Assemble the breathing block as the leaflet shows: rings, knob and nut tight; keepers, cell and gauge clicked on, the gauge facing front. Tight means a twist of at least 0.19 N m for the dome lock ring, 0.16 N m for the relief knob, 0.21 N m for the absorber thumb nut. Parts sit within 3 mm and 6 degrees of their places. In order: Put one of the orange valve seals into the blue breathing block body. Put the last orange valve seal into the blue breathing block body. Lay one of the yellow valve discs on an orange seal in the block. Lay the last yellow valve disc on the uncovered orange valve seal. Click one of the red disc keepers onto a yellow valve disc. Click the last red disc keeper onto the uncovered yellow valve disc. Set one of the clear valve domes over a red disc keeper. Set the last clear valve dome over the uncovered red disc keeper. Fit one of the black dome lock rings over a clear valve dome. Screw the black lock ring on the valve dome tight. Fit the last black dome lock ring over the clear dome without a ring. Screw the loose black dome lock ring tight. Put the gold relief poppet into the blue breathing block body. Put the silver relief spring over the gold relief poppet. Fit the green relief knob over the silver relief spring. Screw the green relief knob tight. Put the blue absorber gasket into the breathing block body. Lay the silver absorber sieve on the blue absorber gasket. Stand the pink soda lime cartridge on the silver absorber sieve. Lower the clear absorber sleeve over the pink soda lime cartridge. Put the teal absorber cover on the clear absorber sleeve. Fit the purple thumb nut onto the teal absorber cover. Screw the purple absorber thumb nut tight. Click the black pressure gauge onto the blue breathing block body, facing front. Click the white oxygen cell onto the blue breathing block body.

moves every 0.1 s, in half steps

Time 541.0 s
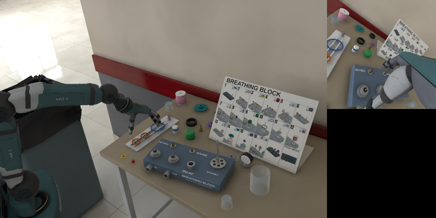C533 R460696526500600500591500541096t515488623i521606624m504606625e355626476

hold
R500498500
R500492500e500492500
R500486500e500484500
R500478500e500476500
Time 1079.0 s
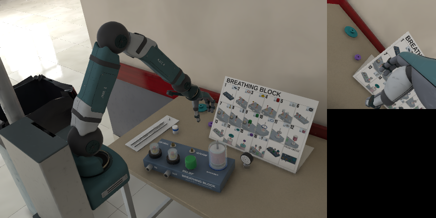C533 R524702549510599491566500575067t515505625i521588626m504587625e455584490

R490522592502488502500t500502500i500496500m500496500
R494526590502490502500t500502500i500496500m500496500
R498530591504490501500t500502500i500496500
R502530591502490500500i500496500m500498500
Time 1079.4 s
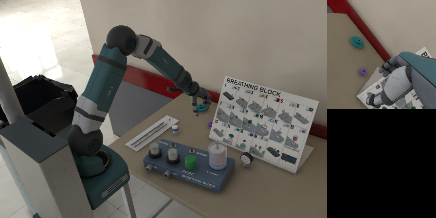C533 R523707568509599493559500581060t515508625i521583626m504583625e459592500

R504530590502492500500t500503500
R505528588502492500500t500503500i500498500m500498500
R503528587502494500500t500503500
R505530588504494501500t500500499i500499500m500499500
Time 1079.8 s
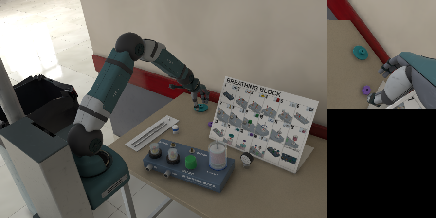C533 R524714587508600494555501584054t515511625i521581626m504581625e463602511

R505530588502494500500t500505499i500495499m500498499
R504530590502494500500t500500499i500499500m500499500
R505530588502494500500t500505500i500497500m500497500
R505532588502496500500t500502500i500499500
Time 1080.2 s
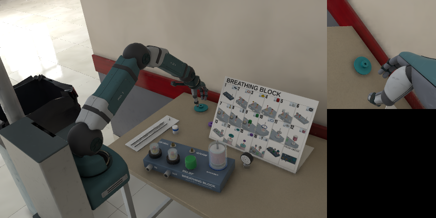C533 R524720606507600495551501586049t515514624i521578625m504579625e465616522

R507532586504496501500t500504500i500497500m500499500
R505534584504496501500t500499500i500499500
R505538570502496500500t500504500i500497500m500498500
R504542551t500500501i500501500m500499500
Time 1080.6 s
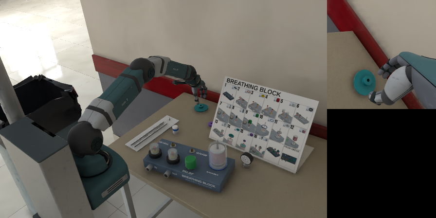C533 R525728622506600496548501588045t515517624i521576625m504577625e467634530

R503540531
R502534516t500499500
R501518506502500498500
hold
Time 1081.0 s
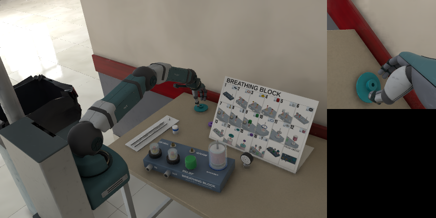C533 R525734625506600497548500588046t515516624i521577625m504577625e467644533

R500500500
hold
Rt500501500
R500504500t500505500i500497500m500499500
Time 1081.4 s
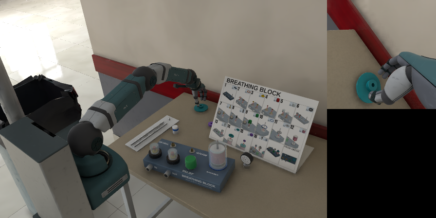C533 R525734625506600497548500588046t515516624i521577625m504577625e467644533

R500508502t500504500i500496500m500496500
R498512502i500498500m500499500
R498512502i500498500m500497500
R500510500t500503500i500498500m500499500
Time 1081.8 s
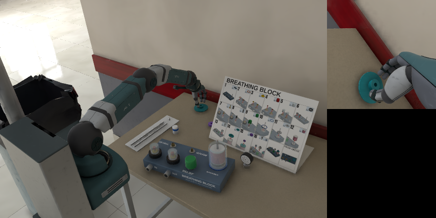C533 R525736625506600497548500588039t515520624i521574625m504574625e467646533

R500510500t500499500i500499500m501500500
R500512500t500504500i500497500m500499500
R500512500t500499500i500501500
R500510500i500501500m500499500
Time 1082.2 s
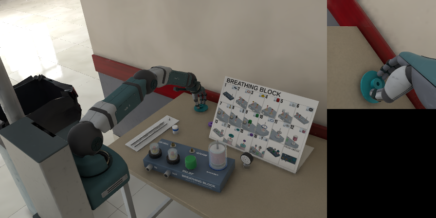C533 R525739625506600497548500588035t515522624i521572625m504573625e467648533

R500506500
R500504500
R500504500
hold
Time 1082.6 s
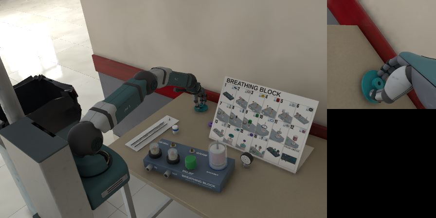C533 R525740625506600497548500588038t515520624i521573625m504573625e467649533

R500502500
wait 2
Rt500505500i500495500m500495500
R500502500502500498500
hold
Rt500504500i500495500m500495500
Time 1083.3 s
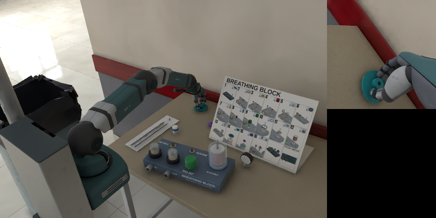C533 R525740625507600498548498588030t515524624i521569625m504569625e467648533

Rt500504500i500495500m500495500
Rt500505500i500495500
Rt500505500i500495500
Rt500505500i500499500m500501500
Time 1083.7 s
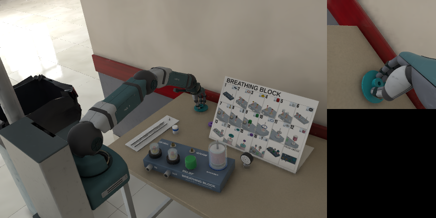C533 R525740626507600498548498588023t515527625i521564626m504565626e467648533

Rt500503499i500498499m500498499
Rt501507498i500496498m500497499
Rt501510497i500493498m500495498
R500500500
R500496500t501510498
R500490500m500496499
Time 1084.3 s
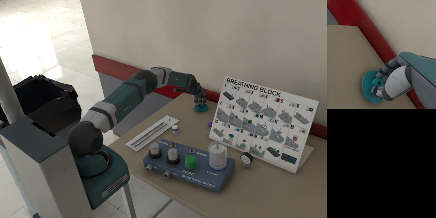C533 R525740625507600498548499588021t515528624i521563625m504564625e467648533

R502482500
R502478500
R500478498
hold
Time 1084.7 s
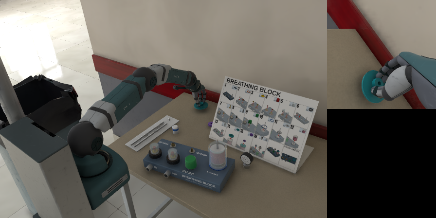C533 R525735625507600498548498588021t515528624i521563625m504564625e467645533

R500494500
hold
hold
hold
R498484490
